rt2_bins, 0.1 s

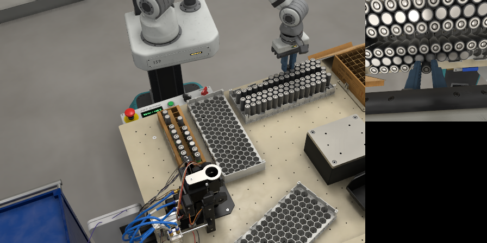R 433 381 81, 0 0 -100, 14 -99 0, 17. Camera 1484 -107 1144, -65 6 -76, 21 97 -9

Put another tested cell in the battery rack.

0 128 128 128 128 128 128 227
